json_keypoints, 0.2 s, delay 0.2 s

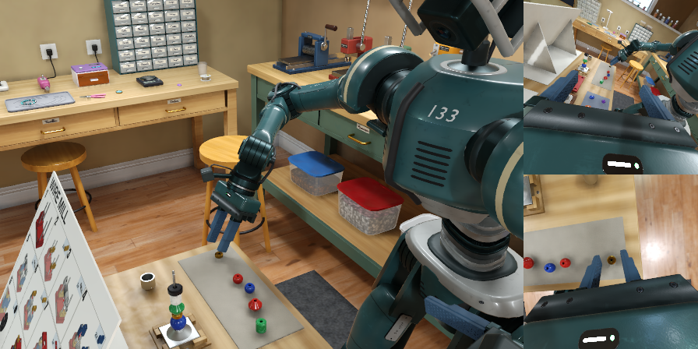R 415 -221 39, 46 15 -87, 30 -95 -1, 35. L 337 314 246, 24 -96 -17, -95 -27 17, 110. Base. Camera 597 636 630, -28 -85 -44, -95 31 0
{"right": {"points": [359.8, -239.1, 143.6, 407.1, -195.2, 38.8, 423.3, -247.4, 38.5]}, "left": {"points": [308.1, 428.6, 265.8, 275.8, 296.3, 256.5, 399.0, 331.6, 234.7]}, "base": [0.0, 0.0, 0.000]}

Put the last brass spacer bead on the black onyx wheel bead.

{"right": {"points": [359.5, -238.5, 121.0, 407.0, -194.6, 16.3, 423.2, -246.7, 16.1]}}
